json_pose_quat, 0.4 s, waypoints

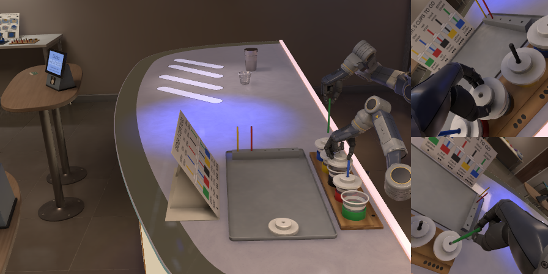R 438 -227 274, 7 0 -100, 100 -3 7, 0, tips 15 37 124, 17 55 126, 6 44 64, -11 42 57, -22 41 52. L 442 -3 136, 1 0 -100, -94 34 -1, 43, tips 15 -17 125, 24 -74 126, 6 -75 126, -10 -42 57, -22 -42 52. Base. Camera 905 1629 917, 2 -92 -39, -100 -1 -4
{"right": {"position": [0.438, -0.227, 0.274], "rotation": [0.025, 0.718, 0.695, 0.024], "gripper": 0.000, "thumb": [0.015, 0.037, 0.124], "index": [0.017, 0.055, 0.126], "middle": [0.006, 0.044, 0.064], "ring": [-0.011, 0.042, 0.057], "little": [-0.022, 0.041, 0.052]}, "left": {"position": [0.442, -0.003, 0.136], "rotation": [0.001, -0.576, 0.817, -0.003], "gripper": 0.043, "thumb": [0.015, -0.017, 0.125], "index": [0.024, -0.074, 0.126], "middle": [0.006, -0.075, 0.126], "ring": [-0.010, -0.042, 0.057], "little": [-0.022, -0.042, 0.052]}, "base": [0.000, 0.000, 0.000]}

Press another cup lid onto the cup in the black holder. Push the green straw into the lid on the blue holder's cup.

{"right": {"position": [0.438, -0.228, 0.248], "thumb": [0.017, 0.045, 0.121], "index": [0.017, 0.047, 0.124], "ring": [-0.011, 0.043, 0.057], "little": [-0.021, 0.041, 0.052]}, "left": {"position": [0.442, -0.004, 0.119], "gripper": 0.030, "thumb": [0.015, -0.023, 0.124], "index": [0.023, -0.071, 0.125], "middle": [0.006, -0.072, 0.125], "ring": [-0.010, -0.043, 0.057], "little": [-0.021, -0.042, 0.052]}}
